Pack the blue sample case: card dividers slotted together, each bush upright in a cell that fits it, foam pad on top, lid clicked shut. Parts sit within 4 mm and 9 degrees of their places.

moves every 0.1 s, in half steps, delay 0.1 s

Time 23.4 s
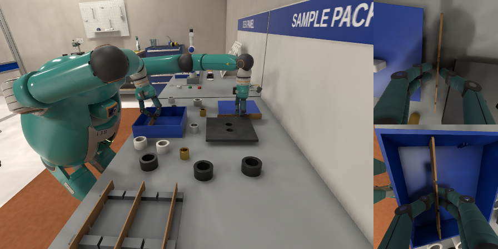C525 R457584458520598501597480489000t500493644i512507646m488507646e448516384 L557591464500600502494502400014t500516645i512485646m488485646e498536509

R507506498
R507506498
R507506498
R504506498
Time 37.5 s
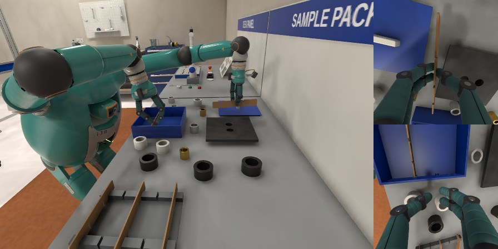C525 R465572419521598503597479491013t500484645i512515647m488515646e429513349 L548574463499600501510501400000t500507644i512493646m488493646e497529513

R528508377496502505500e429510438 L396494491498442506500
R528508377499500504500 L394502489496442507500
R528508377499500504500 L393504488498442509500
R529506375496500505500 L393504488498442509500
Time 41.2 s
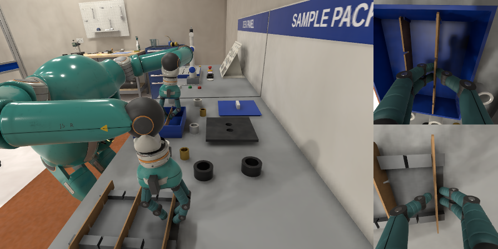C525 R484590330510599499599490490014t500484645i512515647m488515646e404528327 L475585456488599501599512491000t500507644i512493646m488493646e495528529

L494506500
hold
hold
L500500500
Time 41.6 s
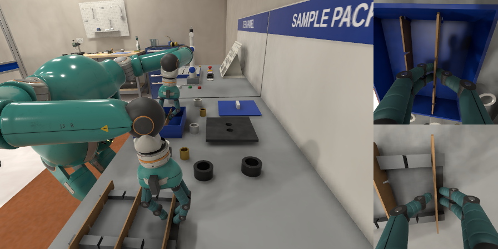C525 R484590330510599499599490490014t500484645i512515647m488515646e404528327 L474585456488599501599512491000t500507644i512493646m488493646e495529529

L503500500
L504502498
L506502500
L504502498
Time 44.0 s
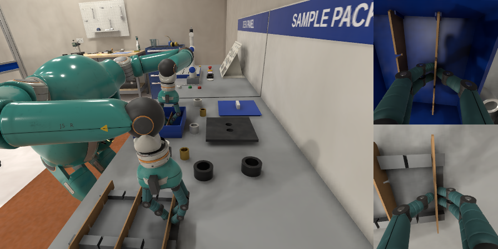C525 R484590330510599499599490490003t500489645i512509647m488510646e404528327 L474590456494600502599507491002t500509645i512491646m488491646e496531528

Rt500504499i500496498m500497499
Rt500513493i500489494m500491495 Lt500504500
Rt500522487i500482490m500484491 Li500498500
Rt500524485i500481489m500482490 Lm500499500
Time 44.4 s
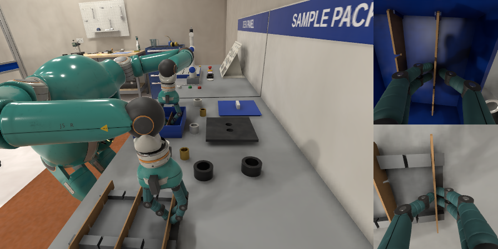C525 R484590330510599499599490490000t500491645i512506647m488507646e404528327 L475591456494600502599506491012t500515645i512486646m488486646e496531528

Ri500480490
hold
Rt500523487 L500492500
Ri500480489 L499478502
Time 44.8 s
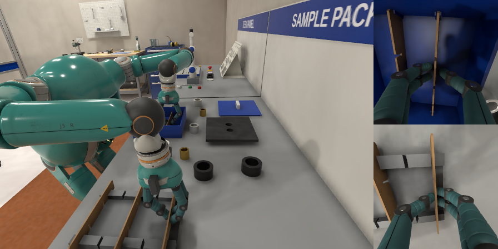C525 R484590330510599499599490490000t500492644i512506646m488506646e404528327 L474591456494600502599507491014t500516645i512485646m488485646e496531528

R500498500 L500462503e496476502
R500496500 L499448502e495464503
R500480500 L509438502
R500456500 L522434508
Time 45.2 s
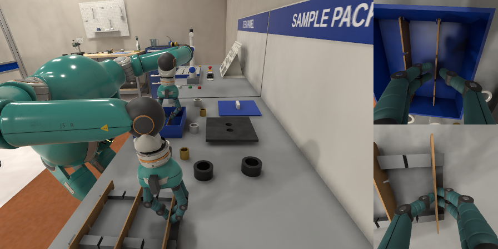C525 R484589330510599499599490490000t500492644i512506646m488506646e404527327 L475581456494600502599506491014t500516645i512485646m488485646e495524528

R498434514500496500500 L541444514500500500500
R494420542500486500500 L561464520500500497500
R488430576499472502500e496464507 L574480523
R484460606499460502500 L577492526500500497500
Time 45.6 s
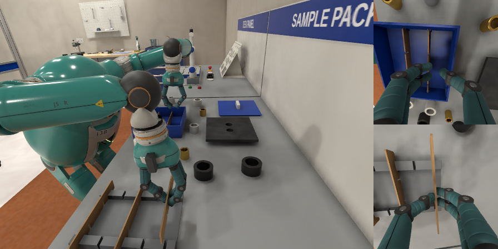C525 R484576334511599499599489494000t500492644i512506646m488506646e403523328 L483571459495600501599506491014t500516645i512485646m488485646e493521532

R481486622499454502500 L579498527500500497500
R481498628498452499500 L581500529498502496500
R481502628498452499500 L581502529
R480500629500450500500e534494518 L579500527501500496500
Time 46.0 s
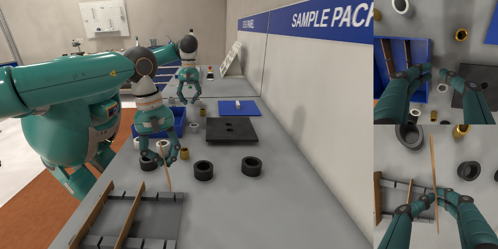C525 R479571362511599501595489531000t500492644i512506646m488506646e407520330 L502570465496600500599504490014t500516645i512485646m488485646e491523538

R481500628500452500500e542490525 L576502525501500496500
R481504625500452500500 L573500525498502496500
R480504627498452499500 L567500523
R478500628498452499500 L557500519500500497500
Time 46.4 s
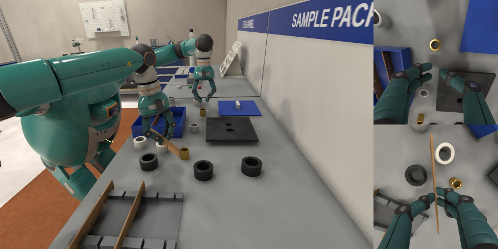C525 R476572387511599503580489559000t500492644i512506646m488506646e414519335 L517570470498600500599502490014t500516645i512485646m488485646e491524539

R478500628498452499500 L544500513501500496500
R480500627500452497500e565492563 L529500509
R478502628500452497500e564492570 L517500504
R480500627500452497500e562492578 Le499494502
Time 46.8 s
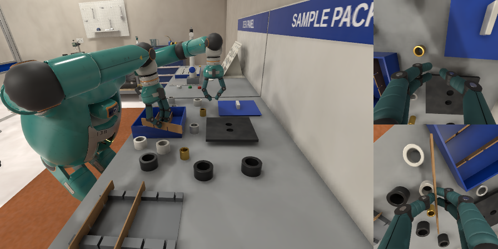C525 R471572418511599506549490586000t500492644i512506646m488506646e432517350 L527570473500600500599500489014t500516645i512485646m488485646e492525538

R479502624500454497500e558494583
R482500618500456497500
R483504598500462497500
R490500568500474497500 L500500500
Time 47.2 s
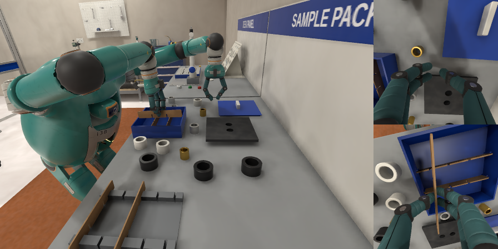C525 R467572441510599508521490597000t500492644i512506646m488506646e441516365 L528570473500600500599500489014t500516645i512485646m488485646e492524538

R493500539501486498500
hold
R500500503 L500500500
hold
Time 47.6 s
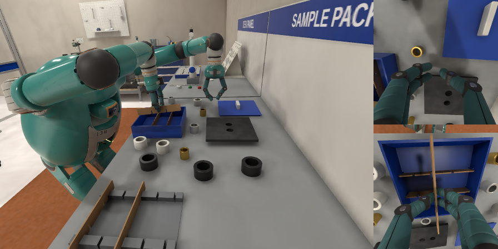C525 R465572451510599509508490599000t500492644i512506646m488506646e445517373 L528570473500600500599500489014t500516645i512485646m488485646e492524538

hold
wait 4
L498498499
hold
hold
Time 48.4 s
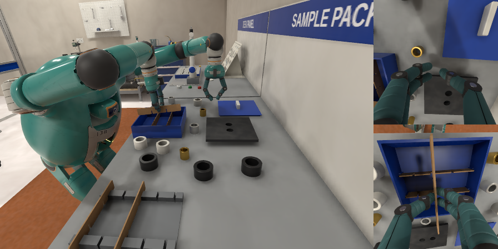C525 R465572451510599509509490599000t500492644i512506646m488506646e445517372 L527570473500600500599500490014t500516645i512485646m488485646e491524538

hold
R503512497503500500500
R504522495504500501500
R504522495
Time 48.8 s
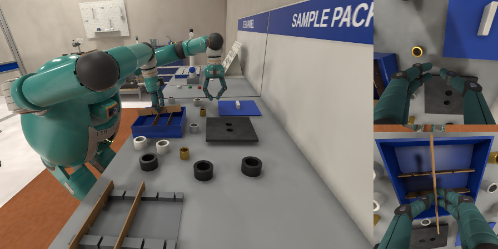C525 R466574451510599511509488599000t500492644i512506646m488506646e445517372 L527570473500600500599500490014t500516645i512485646m488485646e491524538

R500516500
R496510502
R492506501
R497510500501500508500
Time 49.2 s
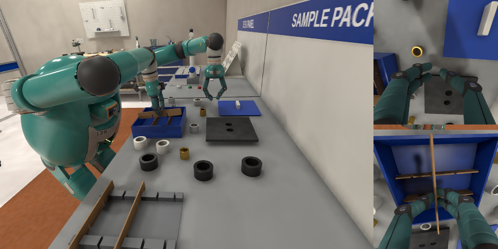C525 R465577451510599511509488599000t500492644i512506646m488506646e445520371 L527570473500600500599500490014t500516645i512485646m488485646e491524538

R500514500503500515500
R503518500501500514500
R503518500501498508500
R500518500
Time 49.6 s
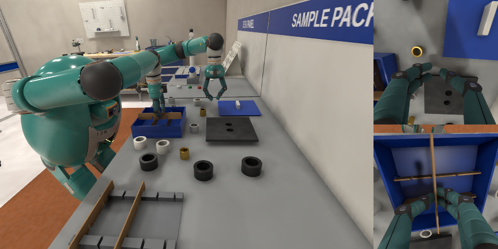C525 R466581451501599512510488599000t500492644i512506646m488506646e446524371 L527570473500600500599500490014t500516645i512485646m488485646e491524538

R500518500
R500518500
R500516500
R500514500
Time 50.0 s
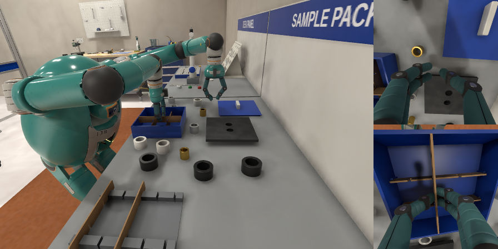C525 R466584451501599513509487599000t500492644i512506646m488506646e447526371 L527570473500600500599500490014t500516645i512485646m488485646e491524538

R500514500
R500512500
R500510500
R500506500
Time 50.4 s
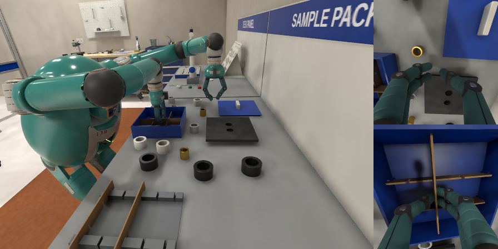C525 R466587451501599512509488599000t500492644i512506646m488506646e447528371 L527570473500600500599500490014t500516645i512485646m488485646e491524538

hold
hold
R500506500
R500512500500502500500e500498503
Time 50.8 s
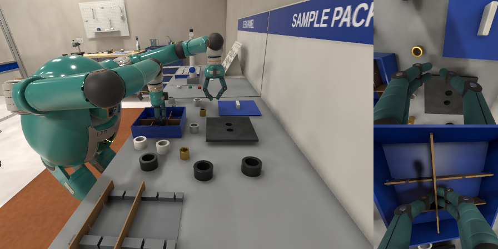C525 R466587451500599512509488599000t500492644i512506646m488506646e447528371 L527570473500600500599500490014t500516645i512485646m488485646e491524538

R500514500
R500510500
L500502500
hold
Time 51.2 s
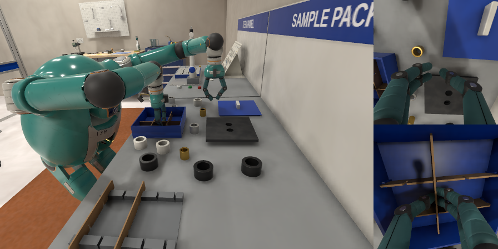C525 R466590451501599512510488599000t500492644i512506646m488506646e447529371 L527570473500600500599500490014t500516645i512485646m488485646e491523538

hold
Rt500512494i500489495m500491496
Rt500501500i500499500m500499500
Rt500499500i500501500m500501500
Rt500498500i500503500m500502500
Rt500497499i500503499m500503499
Rt500495500i500507500m500506500
Rt500495500i500506500
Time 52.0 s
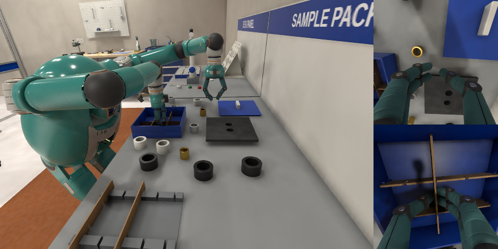C525 R466590451501599512510487599004t500488644i512509646m488510646e447528371 L527570473500600500599500490014t500516645i512485646m488485646e491523538

Rt500497501
hold
Rm500501500
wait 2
R500486500
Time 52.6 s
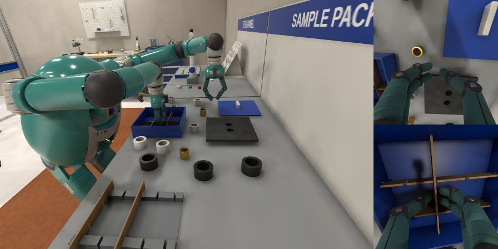C525 R466590451501599513510487599013t500484645i512515647m488514646e447528371 L527570473500600500599500490014t500516645i512485646m488485646e491523538

R501462498
R503436490498498499500
R504414477498496499500
R507420448497490500500 L495500493
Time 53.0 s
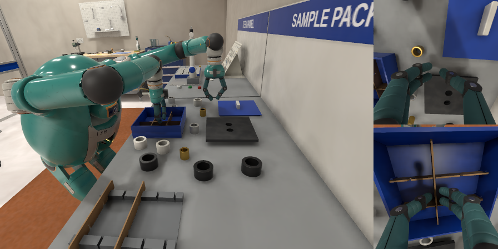C525 R466582450501599512510488599013t500484645i512515647m488515646e446524371 L527570473500600500599500490014t500516645i512485646m488485646e491523538

R512448411497484500500 L490500481
R516476385498480499500e452496418 L481502463
R518492376497478497500e448504419 L473502448499500502500
R519500378496478499500e447510426 L465504439500500503500
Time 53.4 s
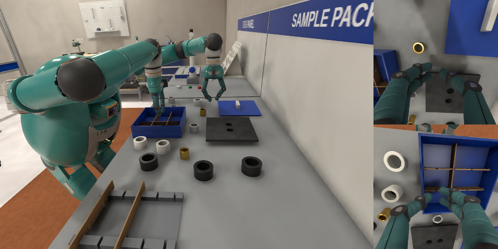C525 R468570433501599511499489599013t500484645i512515647m488515646e438520358 L525571469500600500599500490014t500516645i512485646m488485646e492524535

R521502379496478499500e446512434 L459504431500500503500
R519502378496476499500e447510442 L455504426500500503500
R517502378496476499500 L455504423500500503500
R515500379497478497500 L457504424500500503500
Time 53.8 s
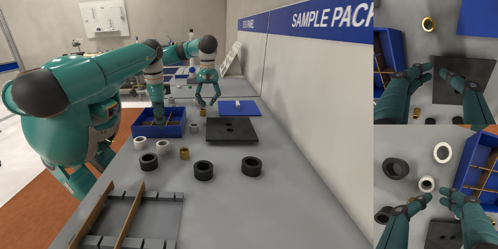C525 R472570406500600509482491598013t500484645i512515647m488515646e427522343 L517571455498600500599502490014t500516645i512485646m488485646e495524525

R517502381497478497500 L458502426
R518502379494478498500 L457502427499500502500
R519500378494478498500e461498475 L457502427500500503500
R519498378496478499500 L457502424500500503500
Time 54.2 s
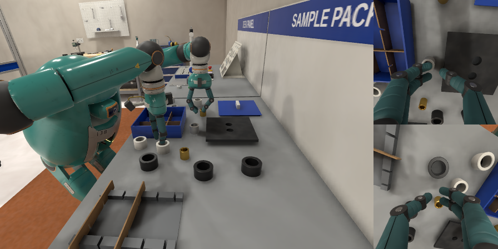C525 R476570377500600506464494593013t500484645i512515647m488515646e413525333 L506572437497600501599504490014t500516645i512485646m488485646e497525508

R519498378496476499500 L458502423500500503500
R519502378496476499500 L458506423
R518500379496478499500 L456504421499500502500
R517500381496478499500 L455502423499500502500
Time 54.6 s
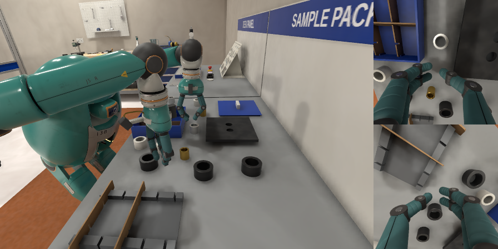C525 R480570353500600504451496587013t500484645i512515647m488515646e410526330 L498573422495600501599505490014t500516645i512485646m488485646e496525495

R517500378496476499500e499496502 L455502426500500503500
R517500384496478499500 L458504426500500503500
R516500391494480498500 L458502426
R514502412496482499500 L457504427499500502500
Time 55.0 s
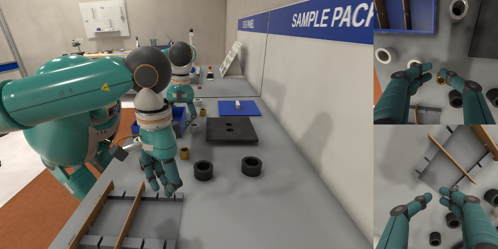C525 R484570324500600502436498577013t500484645i512515647m488515646e412526331 L487573404493600502599507490014t500516645i512485646m488485646e489525475

R510500438496488499500 L458504426497500503500
R508500465496492499500 L458504426
L457504427499500502500
R501500498 L460504435
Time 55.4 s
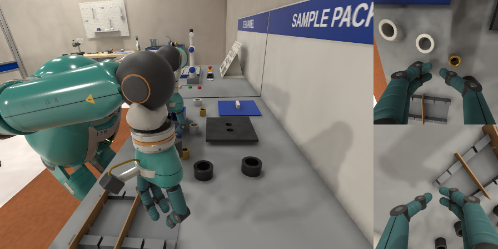C525 R485570312500600500430500571013t500484645i512515647m488515646e415526334 L478574388491600501599509490014t500516645i512485646m488485646e480525459

L467504443499500502500
L474500457
L482500472500500500500
L490500484500500500500
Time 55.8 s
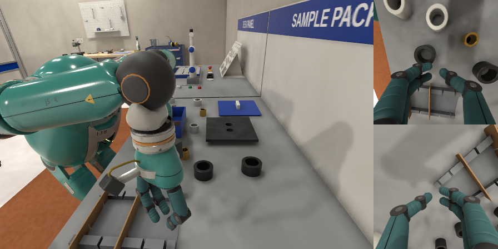C525 R485570312500600500430500571013t500484645i512515647m488515646e415526333 L471575377490599501599510490014t500516645i512485646m488485646e470525450

hold
hold
hold
hold
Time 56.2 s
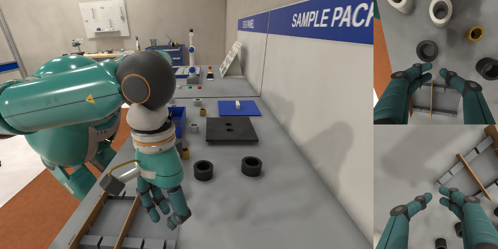C525 R485570312500600500430500571013t500484645i512515647m488515646e415526333 L470575375490599501599510490014t500516645i512485646m488485646e469525449

hold
B499497500
B498492500
B497486500
R498500496 L498500496 B495481500
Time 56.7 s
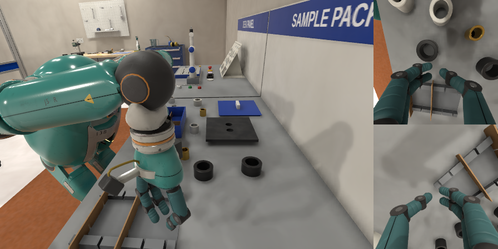C525 R484570311500600500430500571013t500484645i512515647m488515646e413526331 L469575374490599501599510490014t500516645i512485646m488485646e468525446

B494476500
B493472500
B492469501
B491466501
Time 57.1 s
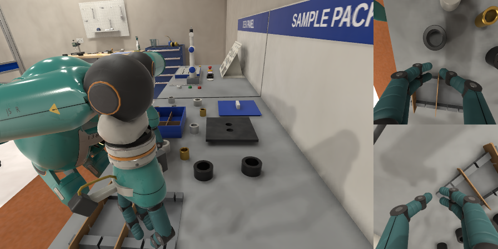C525 R479570303500600500430500571013t500484645i512515647m488515646e408526324 L463575366490599501599510490014t500516645i512485646m488485646e463525439

B491465500
B491464500
B490464500
B491465500
